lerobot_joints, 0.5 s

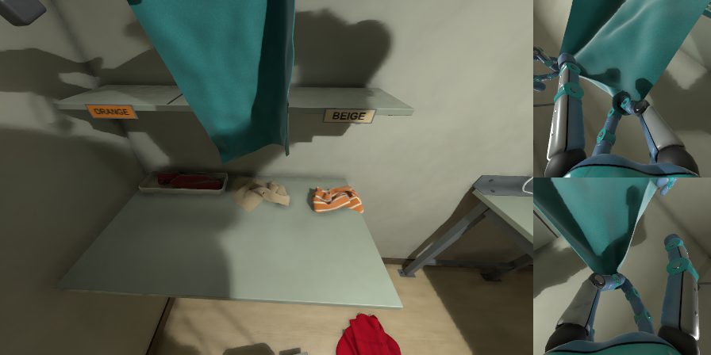R joints 78 49 -43 130 43 -82 65, 480 -72 1447, 83 41 -37, 33 16 93, 0, tips 0 -4 121, 75 0 122, 0 4 121, -75 0 122. L joints 27 21 -6 124 56 -58 -12, 498 110 1352, 63 -77 -7, -1 8 -100, 0, tips 0 2 124, 80 0 120, 0 -5 127, -75 0 122. Torso joints 678. Base. Head -8 40. Camera 160 -12 1282, 76 -11 -64, -14 -99 0
{"right_j1.pos": 78.1, "right_j2.pos": 48.7, "right_j3.pos": -43.4, "right_j4.pos": 129.6, "right_j5.pos": 43.0, "right_j6.pos": -82.4, "right_j7.pos": 64.9, "right_grip.pos": 0, "right_thumb_x.pos": 0.0, "right_thumb_y.pos": -4.2, "right_thumb_z.pos": 121.0, "right_index_x.pos": 75.1, "right_index_y.pos": 0.0, "right_index_z.pos": 122.2, "right_middle_x.pos": 0.0, "right_middle_y.pos": 3.7, "right_middle_z.pos": 120.5, "right_ring_x.pos": -75.3, "right_ring_y.pos": 0.0, "right_ring_z.pos": 122.1, "left_j1.pos": 27.2, "left_j2.pos": 20.7, "left_j3.pos": -5.6, "left_j4.pos": 123.9, "left_j5.pos": 55.6, "left_j6.pos": -57.6, "left_j7.pos": -11.8, "left_grip.pos": 0, "left_thumb_x.pos": 0.0, "left_thumb_y.pos": 2.2, "left_thumb_z.pos": 123.7, "left_index_x.pos": 80.2, "left_index_y.pos": 0.0, "left_index_z.pos": 120.4, "left_middle_x.pos": 0.0, "left_middle_y.pos": -4.6, "left_middle_z.pos": 126.9, "left_ring_x.pos": -75.5, "left_ring_y.pos": 0.0, "left_ring_z.pos": 122.1, "t1.pos": 678.1, "forward.pos": 0.0, "left.pos": 0.0, "turn_left.pos": 0.0, "pan.pos": -8.0, "tilt.pos": 39.9}

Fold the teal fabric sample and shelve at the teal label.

{"right_j1.pos": 81.4, "right_j2.pos": 47.5, "right_j3.pos": -42.7, "right_j4.pos": 126.4, "right_j5.pos": 41.1, "right_j6.pos": -84.1, "right_j7.pos": 65.2, "right_grip.pos": 0, "right_thumb_x.pos": 0.0, "right_thumb_y.pos": 19.4, "right_thumb_z.pos": 101.1, "right_index_x.pos": 75.0, "right_index_y.pos": 0.0, "right_index_z.pos": 122.2, "right_middle_x.pos": 0.0, "right_middle_y.pos": -27.9, "right_middle_z.pos": 89.5, "right_ring_x.pos": -75.2, "right_ring_y.pos": 0.0, "right_ring_z.pos": 122.2, "left_j1.pos": 44.2, "left_j2.pos": 25.8, "left_j3.pos": -1.5, "left_j4.pos": 120.8, "left_j5.pos": 54.1, "left_j6.pos": -72.5, "left_j7.pos": 4.8, "left_grip.pos": 0, "left_thumb_x.pos": 0.0, "left_thumb_y.pos": -28.1, "left_thumb_z.pos": 97.3, "left_index_x.pos": 84.3, "left_index_y.pos": 0.0, "left_index_z.pos": 117.6, "left_middle_x.pos": 0.0, "left_middle_y.pos": 41.1, "left_middle_z.pos": 82.4, "left_ring_x.pos": -75.4, "left_ring_y.pos": 0.0, "left_ring_z.pos": 122.1, "t1.pos": 678.0, "forward.pos": 0.0, "left.pos": 0.0, "turn_left.pos": 0.0, "pan.pos": -8.0, "tilt.pos": 39.9}
